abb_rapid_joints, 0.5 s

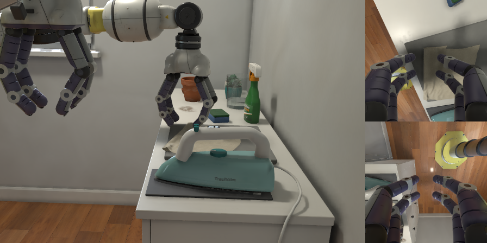R joints 117 27 -84 118 -61 95 124, 450 -88 1019, 0 0 -100, -86 51 0, 40, tips 30 -33 234, 29 33 235, -29 33 235, -29 -33 234. L joints 98 11 -93 47 -82 94 -10, 920 158 857, -1 -1 -100, 69 -72 0, 66, tips 29 46 235, 29 -45 235, -29 -46 235, -29 45 234. Torso joints 473. Camera 331 -857 1201, 47 83 -29, 87 -49 2
T_ROB_R: MoveAbsJ [116.7,27.3,-83.9,117.9,-61.0,94.5,123.5], vmax, fine, tool0;
T_ROB_R: g_MoveTo 40.1;
T_ROB_R: Set_thumb [29.6,-32.7,234.4];
T_ROB_R: Set_index [29.5,33.0,234.7];
T_ROB_R: Set_middle [-29.5,33.0,234.6];
T_ROB_R: Set_ring [-29.5,-33.0,234.4];
T_ROB_L: MoveAbsJ [98.4,10.6,-93.4,47.4,-82.2,93.9,-9.5], vmax, fine, tool0;
T_ROB_L: g_MoveTo 65.6;
T_ROB_L: Set_thumb [29.3,45.8,234.6];
T_ROB_L: Set_index [29.5,-45.4,234.8];
T_ROB_L: Set_middle [-29.5,-45.6,234.6];
T_ROB_L: Set_ring [-29.5,45.5,234.5];
Set_torso [473.1];

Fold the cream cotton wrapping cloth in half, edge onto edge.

T_ROB_R: g_MoveTo 40.4;
T_ROB_R: Set_index [29.5,33.3,234.8];
T_ROB_R: Set_middle [-29.5,34.1,234.4];
T_ROB_R: Set_ring [-29.5,-33.0,234.5];
T_ROB_L: MoveAbsJ [97.3,11.0,-93.6,48.2,-82.6,92.7,-9.1], vmax, fine, tool0;
T_ROB_L: Set_thumb [29.3,45.4,235.0];
T_ROB_L: Set_index [29.5,-46.0,235.0];
T_ROB_L: Set_middle [-29.5,-45.4,234.9];
T_ROB_L: Set_ring [-29.5,45.9,234.5];
